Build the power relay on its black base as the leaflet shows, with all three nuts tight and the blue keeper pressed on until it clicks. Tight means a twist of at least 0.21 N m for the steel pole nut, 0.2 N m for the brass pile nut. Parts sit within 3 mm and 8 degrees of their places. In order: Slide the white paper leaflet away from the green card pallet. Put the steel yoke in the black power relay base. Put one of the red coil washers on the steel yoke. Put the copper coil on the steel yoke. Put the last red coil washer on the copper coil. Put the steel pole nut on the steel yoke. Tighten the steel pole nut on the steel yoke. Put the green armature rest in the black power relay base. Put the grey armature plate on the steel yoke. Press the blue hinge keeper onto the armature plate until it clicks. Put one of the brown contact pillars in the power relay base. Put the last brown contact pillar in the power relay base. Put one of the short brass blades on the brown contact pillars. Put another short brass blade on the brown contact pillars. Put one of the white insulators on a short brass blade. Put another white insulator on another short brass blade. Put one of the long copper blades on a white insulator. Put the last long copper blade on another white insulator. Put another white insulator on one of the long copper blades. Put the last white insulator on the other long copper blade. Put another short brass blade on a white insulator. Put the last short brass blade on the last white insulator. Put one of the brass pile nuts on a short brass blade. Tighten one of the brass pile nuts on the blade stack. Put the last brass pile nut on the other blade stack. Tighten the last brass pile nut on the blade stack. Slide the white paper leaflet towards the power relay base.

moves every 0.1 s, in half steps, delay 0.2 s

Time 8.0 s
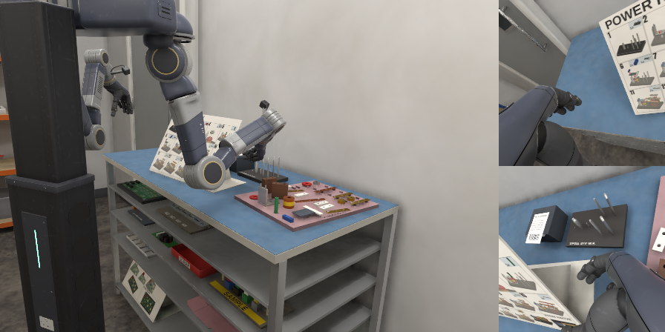C514 R489569568418543539557550565056t515511624i524580625m506584625r490540567l479539560e468564475 L369539610500600500475500403096t515512623i521394624m504394625r487393622l472396602e359556552

R454522520t500508500i500495500m500490500
R463516515t500502500i500497500m500495500
R478510509t500502500m500497500
R490504503t500504499i500497499m500497499r500500499l500501499
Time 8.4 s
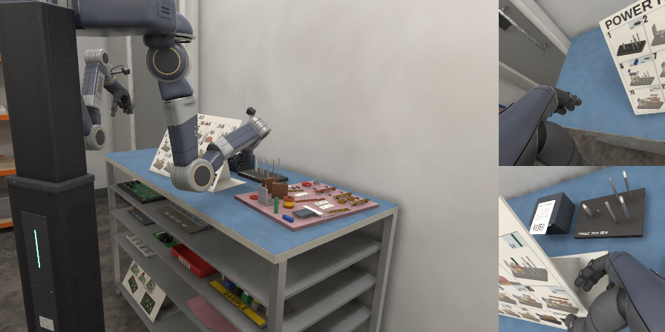C514 R480574572418543538557550565036t515522624i524572625m506572625r490540567l479539560e461565476 L369539610500600500475500403096t515512623i521394624m504394625r487393622l472396602e359556552

Rt501515497i499492499m500492498r500500497l501500498
Rt500505499i500497499m500497499r500500499l500500499
Rt500497501i500502501m500502501r500500501
Rl500500501
